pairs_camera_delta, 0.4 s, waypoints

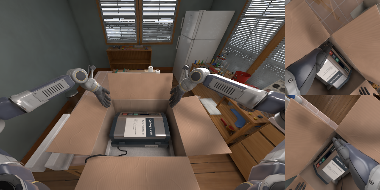R 129 7 605, -88 25 40, 47 48 74, 30, tips 56 104 74, 27 144 97, 4 154 102, -18 145 97, -39 120 89. L -166 7 606, 89 25 39, 46 -47 -75, 29, tips 55 -104 74, 27 -144 96, 4 -153 102, -18 -145 98, -40 -123 85. Base. Head 0 41. Camera 1674, 0 -75 -66

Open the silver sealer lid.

R: position x=+3 y=+94 z=+86 rotation rx=+0.0 ry=+0.1 rz=+0.0 grip=-1 thumb thumb_x=+1 thumb_y=+0 thumb_z=+0 index index_x=-1 index_y=-1 index_z=+0 middle middle_x=+0 middle_y=+0 middle_z=+0 ring ring_x=-1 ring_y=+0 ring_z=+0 little little_x=-1 little_y=+2 little_z=-3 | L: position x=+2 y=+92 z=+86 rotation rx=+0.2 ry=-0.3 rz=-0.1 grip=-1 thumb thumb_x=+0 thumb_y=+0 thumb_z=+0 index index_x=+0 index_y=+1 index_z=+1 middle middle_x=-1 middle_y=-1 middle_z=-1 little little_x=+0 little_y=+0 little_z=+0 | base forward=+0 left=+0 turn_left=+0.0 | head pan=+0.0 tilt=-0.1
